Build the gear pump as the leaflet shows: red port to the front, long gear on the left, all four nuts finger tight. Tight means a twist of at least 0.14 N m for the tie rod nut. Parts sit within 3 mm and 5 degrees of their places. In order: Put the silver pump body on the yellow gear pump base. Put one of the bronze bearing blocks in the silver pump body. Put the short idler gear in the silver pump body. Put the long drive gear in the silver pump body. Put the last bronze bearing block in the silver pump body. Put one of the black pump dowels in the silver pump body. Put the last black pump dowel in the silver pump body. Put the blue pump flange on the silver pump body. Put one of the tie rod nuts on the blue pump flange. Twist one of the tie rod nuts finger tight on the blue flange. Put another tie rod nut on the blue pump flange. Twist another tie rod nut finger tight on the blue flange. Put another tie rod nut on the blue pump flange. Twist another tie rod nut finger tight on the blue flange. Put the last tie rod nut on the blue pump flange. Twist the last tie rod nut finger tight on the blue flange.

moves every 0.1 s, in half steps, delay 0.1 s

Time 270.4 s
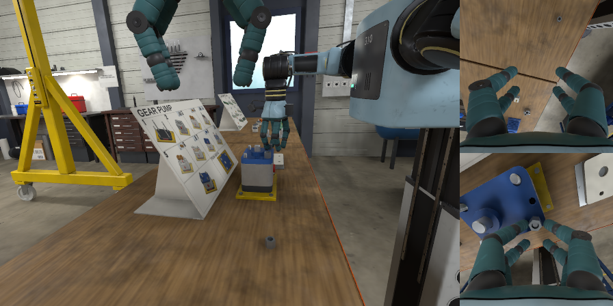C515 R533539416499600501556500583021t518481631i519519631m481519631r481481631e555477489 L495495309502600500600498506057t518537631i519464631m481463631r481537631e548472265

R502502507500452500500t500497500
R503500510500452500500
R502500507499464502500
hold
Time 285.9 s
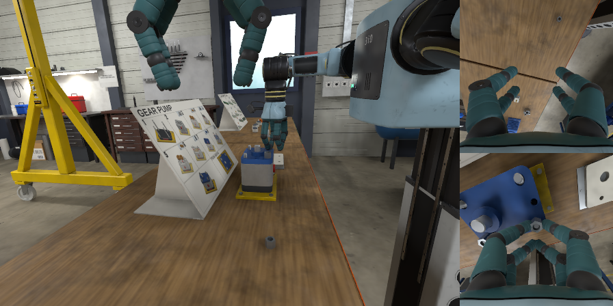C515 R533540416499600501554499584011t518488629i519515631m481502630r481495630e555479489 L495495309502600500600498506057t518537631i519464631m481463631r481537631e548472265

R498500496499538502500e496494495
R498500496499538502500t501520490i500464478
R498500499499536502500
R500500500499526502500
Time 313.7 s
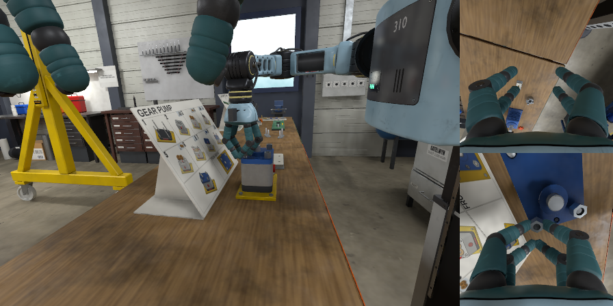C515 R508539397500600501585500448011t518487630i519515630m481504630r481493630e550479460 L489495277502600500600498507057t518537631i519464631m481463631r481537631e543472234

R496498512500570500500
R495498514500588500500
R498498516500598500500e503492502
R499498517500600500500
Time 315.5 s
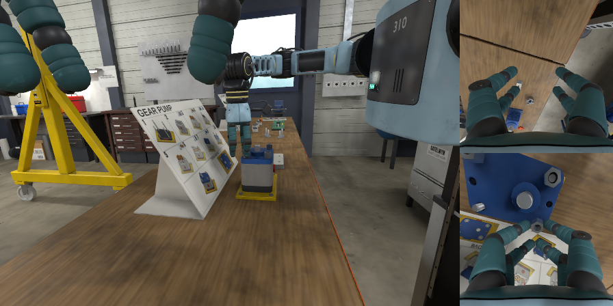C515 R507539400501600501507501400019t518484630i519519631m481507630r481489630e551479461 L489495277502600500600498507057t518537631i519464631m481463631r481537631e543472234

Rt500500501i500499501m500509501
Rt500500501m500508501r500495501
Ri500499500m500505501r500497501
R504496498500488500500
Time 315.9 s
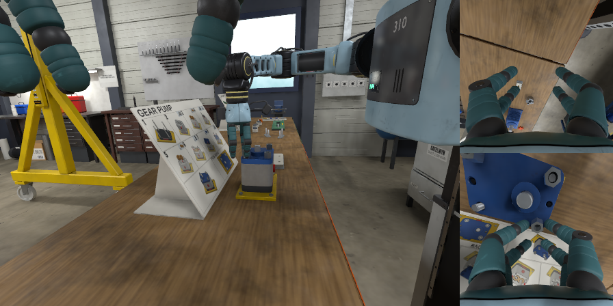C515 R506539400501600501507501400021t518482631i519519631m481516631r481483630e551479461 L489495277502600500600498507057t518537631i519464631m481463631r481537631e543472234

R503492492500464500500
R504490488500442500500r500499500
R504494488500428500500
R509496494499438502500
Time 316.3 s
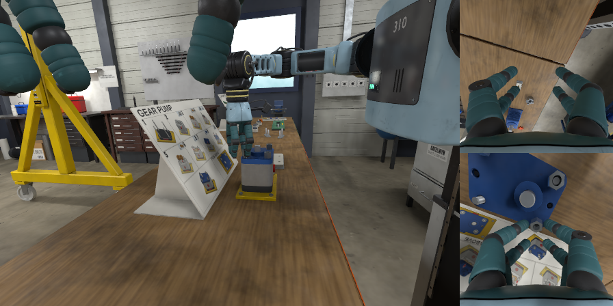C515 R507538399501600501523501403021t518482631i519519631m481518631r481482631e550478461 L489495277502600500600498507057t518537631i519464631m481463631r481537631e543472234

R516498502497462500500
R518498516
R512498534500496500500
R488500529
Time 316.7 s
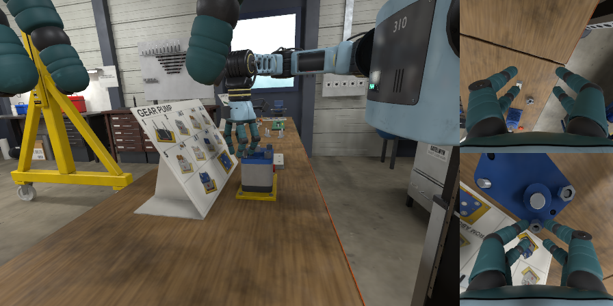C515 R508538399501600500549500413021t518482631i519519631m481518631r481481631e551479462 L489495277502600500600498507057t518537631i519464631m481463631r481537631e543472234

R453500502
R453502466
R477502437i500494499
R523502447i500489498
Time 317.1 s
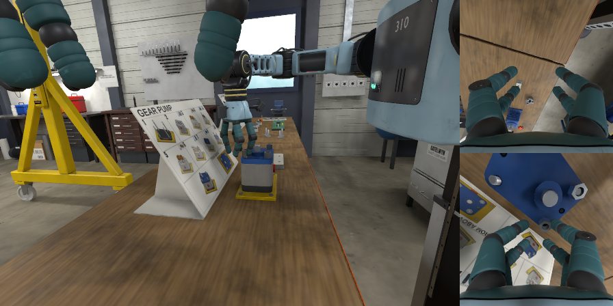C515 R504537400501600500549500413029t518482631i519527632m481518631r481481631e550479460 L490495277502600499600498507057t518537631i519464631m481463631r481537631e543472234

R565500484i500495499e515494514
R565498530i500499500e543492543
R533498565t501501500
R491498558t502508498
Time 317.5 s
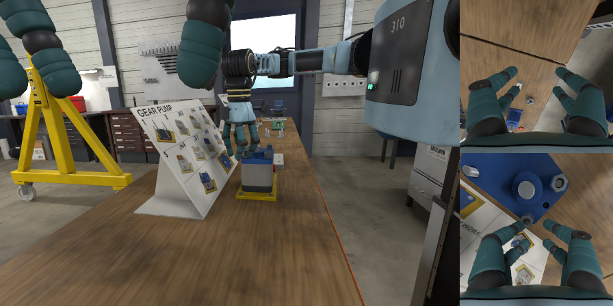C515 R508538396500600501549501413027t517474633i519518631m481519631r481481631e549478460 L488496277503600500600497507057t518537631i519464631m481463631r481537631e543472234

R444498520
R441498472t500501500
R470500437
R514500445t500499500i500491498
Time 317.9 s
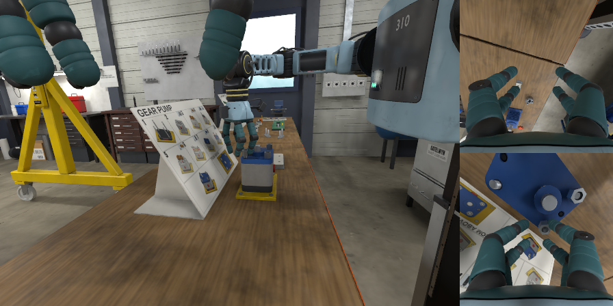C515 R505537401501600500549500413029t519482631i519527633m481519631r481481631e550478461 L490495278502600499600498507057t518537631i519464631m481463631r481537631e543472234

R559498485
R565496534i500498500
R532500570
R488502559t501507499
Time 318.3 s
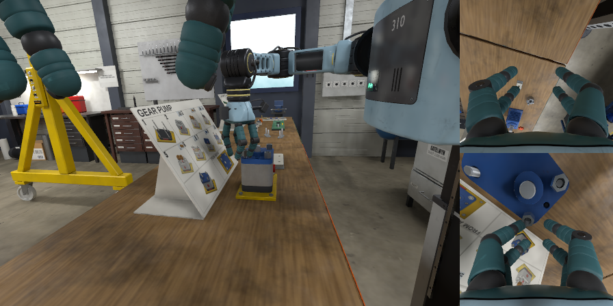C515 R508538396500600501549501413027t518475632i519519631m481519631r481481631e550478460 L488496277503600500600497507057t518537631i519464631m481463631r481537631e543472234

R443504519
R440506470t500501500
R473506434i500498499
R515506441i500489497e473498472
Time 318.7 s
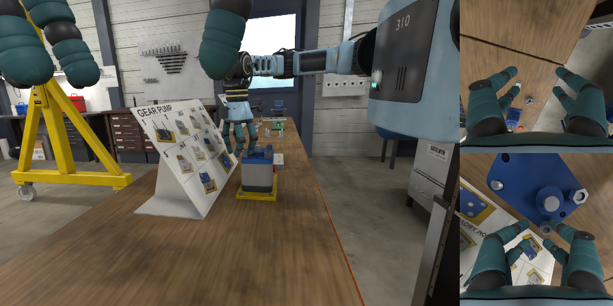C515 R505538401501600500549500413031t519482631i519529633m481519631r481481631e550479461 L490494278502600499600498507057t518537631i519464631m481463631r481537631e543472234

R561502479i500494498e513492513
R565496530i500498500
R535494567
R491494558
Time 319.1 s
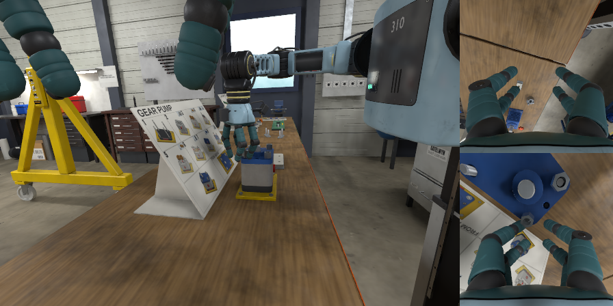C515 R508539396500600501549501413027t517475632i519519631m481519631r481481631e549478460 L488496277503600500600497507057t518537631i519464631m481463631r481537631e543472234

R445496519
R441498472
R470498437i500498499
R515498444i500490498
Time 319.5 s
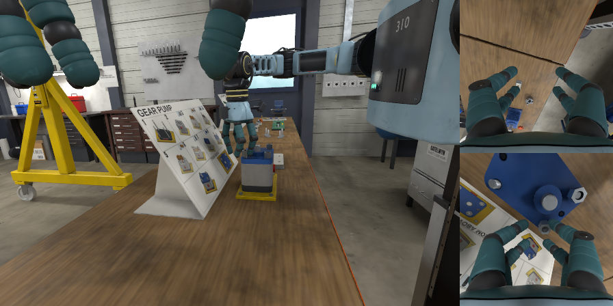C515 R505538401501600500549500413030t519481631i519527633m481519631r481481631e550479461 L490495278502600499600498507057t518537631i519464631m481463631r481537631e543472234

R562498482i500495498
R567496528i500499500
R533498565
R492500557
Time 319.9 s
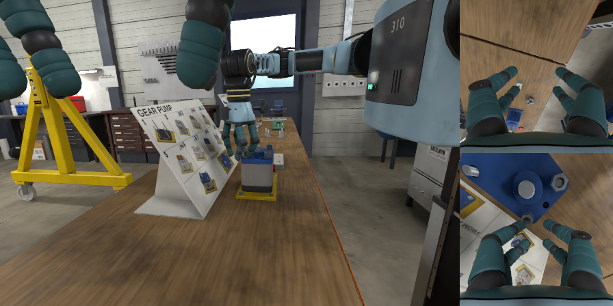C515 R508538396500600501549501413027t517474633i519518631m481519631r481481631e549478460 L488496277503600500600497507057t518537631i519464631m481463631r481537631e543472234

R444502520t501504499
R441504472t500501500
R470504437e452498454
R517502445i500491498e475492473
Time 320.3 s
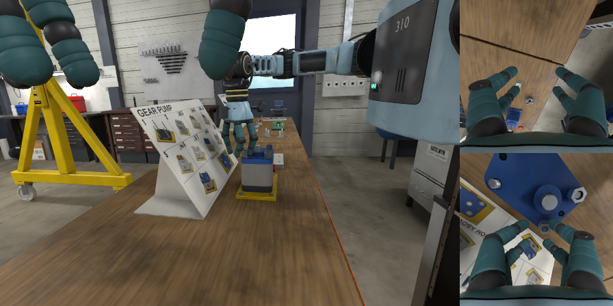C515 R505538401501600500549500413029t519482631i519527633m481519631r481481631e550479461 L490495278502600499600498507057t518537631i519464631m481463631r481537631e543472234

R563498483
R564494531i500498499
R530496566
R489498557
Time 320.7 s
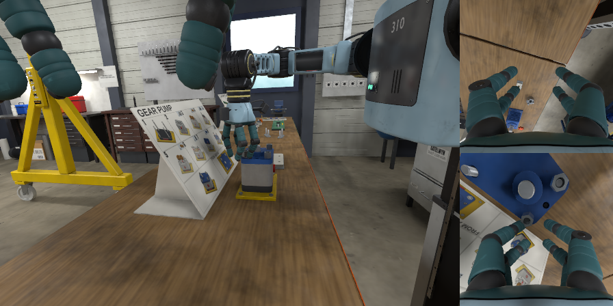C515 R508538396500600501549501413028t517474633i519519631m481519631r481481631e549478460 L488496277503600500600497507057t518537631i519464631m481463631r481537631e543472234

R448500518
R446502472
R475502441
R517504448i500491499
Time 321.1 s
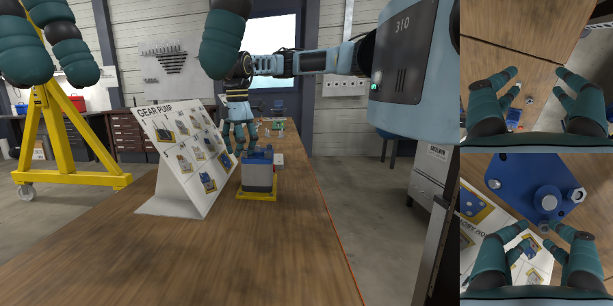C515 R505538401501600500549500413029t518481631i519527632m481519631r481481631e550479461 L490494278502600499600498507057t518537631i519464631m481463631r481537631e543472234

R561504486
R563500530i500499500
R533500563
R487498553t501507498
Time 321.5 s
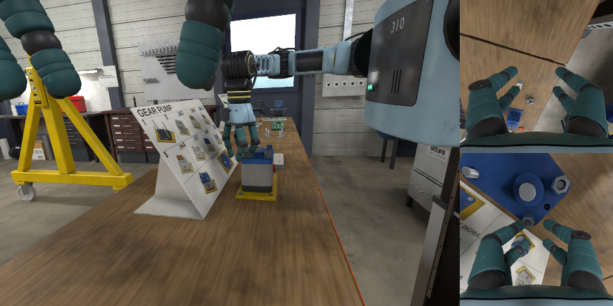C515 R508539396500600501549501413027t517475633i519518631m481519631r481481631e550479461 L488496277503600500600497507057t518537631i519464631m481463631r481537631e543472234

R442500516
R439502471t500501500
R471500435e454490455
R517496445t500499500i500490498e475488473
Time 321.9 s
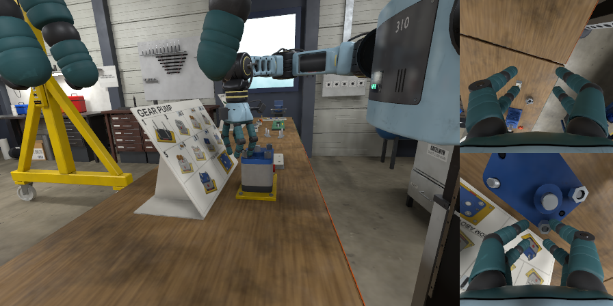C515 R505539401501600500549500413029t518482631i519527633m481519631r481481631e550479461 L490495278502600499600498507057t518537631i519464631m481463631r481537631e543472234

R563494480i500495499
R567492528i500498500
R533496565
R491500558t501508499
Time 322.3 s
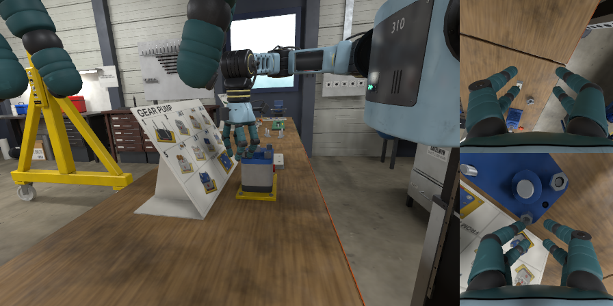C515 R508538395500600501549501413028t517474632i519518631m481519631r481481631e549478460 L488496277503600500600497507057t518537631i519464631m481463631r481537631e543472234

R445500519t501505499
R442504471t501502500
R471502435i500499499
R515504444t500499500i500492498
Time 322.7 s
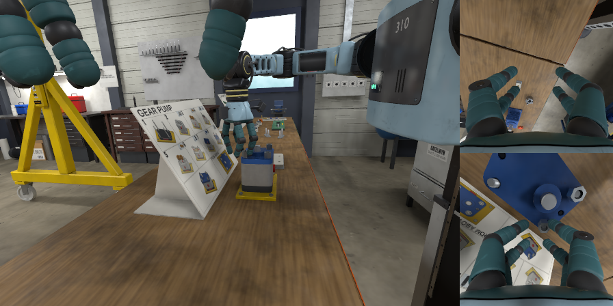C515 R505538400501600500549500413028t519482631i519526633m481519631r481481631e550478460 L490494278502600499600498507057t518537631i519464631m481463631r481537631e543472234

R561498483
R560496520i500499500
R521496536
R495500529t501508499
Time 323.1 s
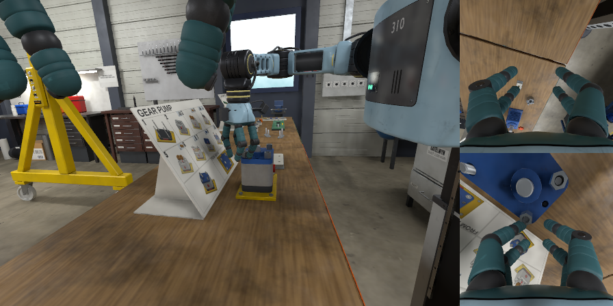C515 R507538395500600501549501413028t517474632i519519631m481519631r481481631e549478460 L488496277503600500600497507057t518537631i519464631m481463631r481537631e543472234

R482498514t501508499
Rt501503499
hold
Rt500499500
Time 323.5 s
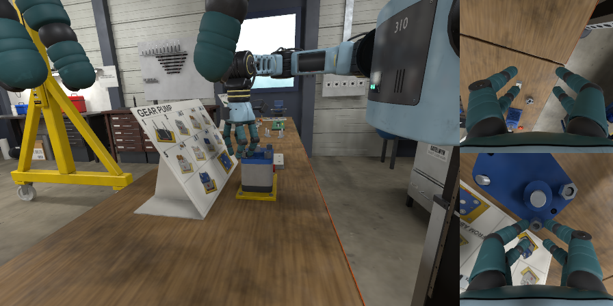C515 R507538398501600501549500413020t519482631i519519631m481519631r481481631e550479460 L490495277502600500600498507057t518537631i519464631m481463631r481537631e543472234

hold
hold
hold
R514502505
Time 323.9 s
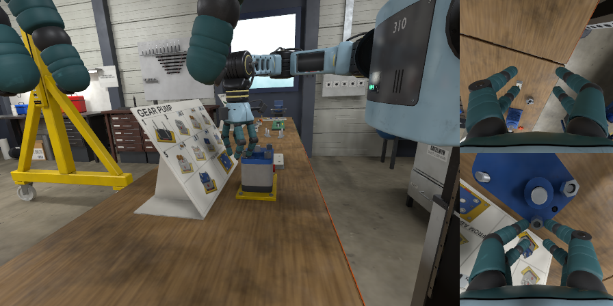C515 R506538398501600501549500413021t519482631i519519631m481519631r481481631e550479460 L489495277502600500600498507057t518537631i519464631m481463631r481537631e543472234

R522502511
R521502526
R506502535
R475502516
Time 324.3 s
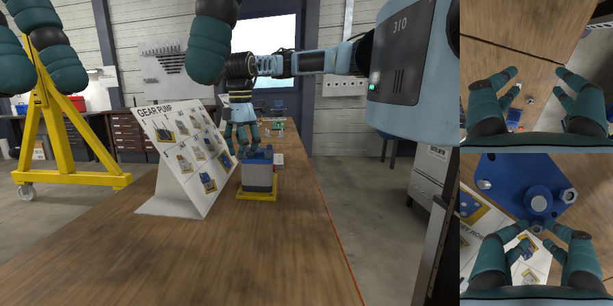C515 R508539400500600501549500413021t519481631i519519631m481519631r481481631e552479462 L489495277503600500600498507057t518537631i519464631m481463631r481537631e543472234

R449502484
R463500449
R493500437i500493498e460494460
R542500464i500492498e498494499
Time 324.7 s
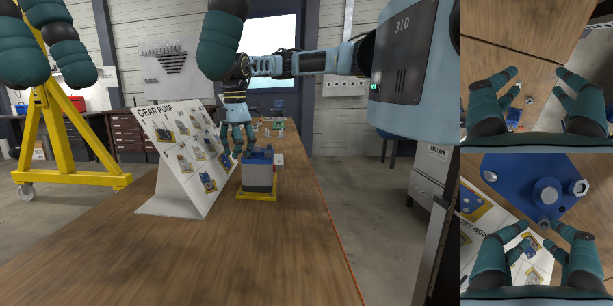C515 R504539399501600501549500413027t519481631i519525633m481519631r481481631e549479459 L490495278502600499600498507057t518537631i519464631m481463631r481537631e543472234

R571498509i500497499e533494533
R552498554i500499500e551500549
R518498572e542498537
R467496543t501506498
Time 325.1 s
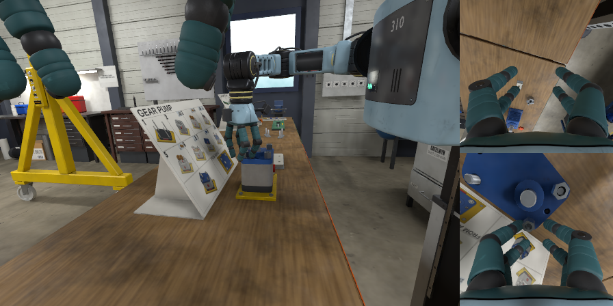C515 R510539397500600501549501413026t518476632i519518631m481519631r481481631e551478462 L488495277503600500600497507057t518537631i519464631m481463631r481537631e543472234

R437496497t500501500
R456500456
R493500437i500493498
R542502462i500490498
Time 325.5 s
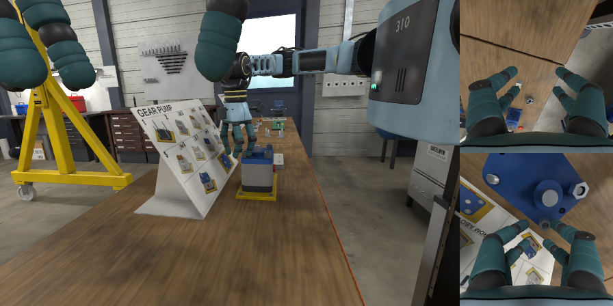C515 R504538400501600500549500413029t519481631i519526633m481519631r481481631e550478460 L490495277502600500600498507057t518537631i519464631m481463631r481537631e543472234

R569498502i500496499
R546496545i500499500
R507498560t501507498i500501500
R456500534
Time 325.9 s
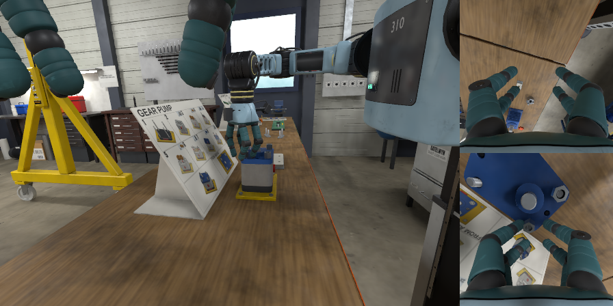C515 R510539398500600501549501413024t518477632i519518631m481519631r481481631e551478462 L489495277503600500600497507057t518537631i519464631m481463631r481537631e543472234

R430506492t500501499
R454506452
R491502436t500499500
R544498463i500493499
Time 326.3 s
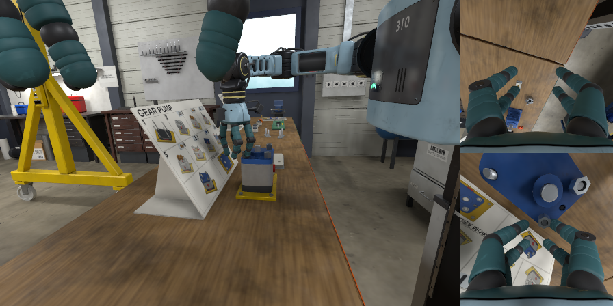C515 R503539399501600500549500413027t518481631i519524632m481519631r481481631e548479459 L490495277502600499600498507057t518537631i519464631m481463631r481537631e543472234

R574496506i500498500
R551494552
R515500569t501504500
R467500540t501508499e503496502
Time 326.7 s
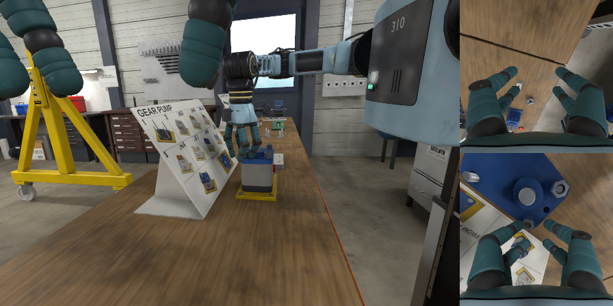C515 R509539397500600501549501413028t518475632i519519631m481519631r481481631e551479461 L489495277503600500600497507057t518537631i519464631m481463631r481537631e543472234

R438502496t501503500
R456506452t500501500
R493506437t500499500
R542504464i500493498
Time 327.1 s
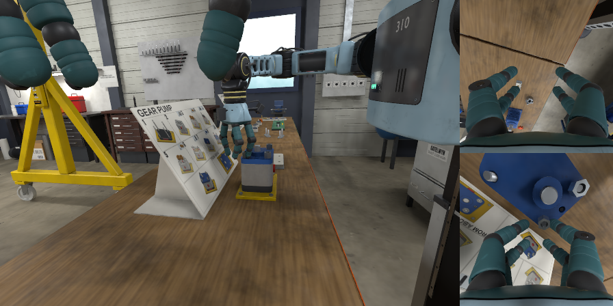C515 R504539399501600500549500413026t519482631i519525632m481519631r481481631e549479459 L490495278502600499600498507057t518537631i519464631m481463631r481537631e543472234

R570498508i500497499
R548494552i500499500
R514498571t501506499
R473498542t503512497
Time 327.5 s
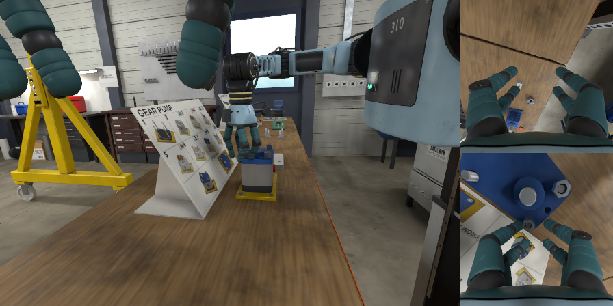C515 R508539397499600501550501413031t516471633i519519631m481519631r481481631e551479461 L488496277503600500600497507057t518537631i519464631m481463631r481537631e543472234

R446498502t503511497
R456498469
R481500463t501500500i500492498
R513504480t500498501i500492498
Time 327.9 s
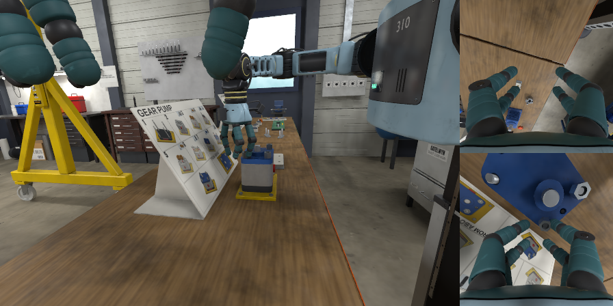C515 R504539400500600500549500413026t519484630i519526633m481519631r481481631e550479460 L491494277502600500600498507057t518537631i519464631m481463631r481537631e543472234

R533504500i500497499
R533500510t499498501
R521500509
hold
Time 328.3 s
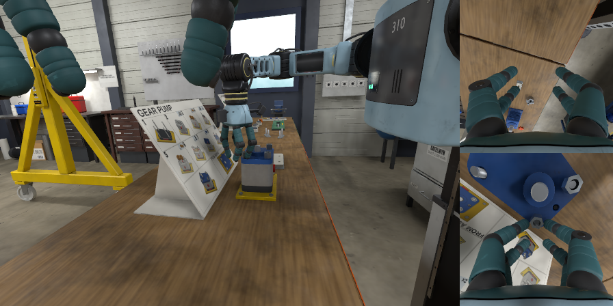C515 R506540398500600501549500413020t519482631i519518631m481519631r481481631e550479460 L489495277502600500600498507057t518537631i519464631m481463631r481537631e543472234

hold
hold
hold
Ri500501500
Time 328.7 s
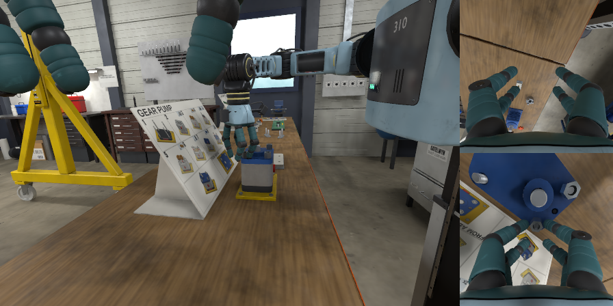C515 R507540398501600501549500413021t518481631i519518631m481519631r481481631e550479461 L489495277503600500600498507057t518537631i519464631m481463631r481537631e543472234

hold
hold
hold
R505500496500470500500t500505500i500496500m500495500r500505500
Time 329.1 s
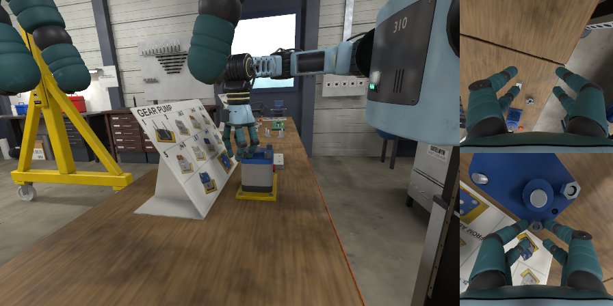C515 R507540398501600501549500413022t518481631i519519631m481519631r481481631e550479461 L489495277502600500600498507057t518537631i519464631m481463631r481537631e543472234

R508502493500446500500e497498498
R508502493500446500500t500505500i500496500m500495500r500505500e495496496 Le499494502
Rt500501500i500496500m500495500r500505500
Ri500498500m500495500r500505500
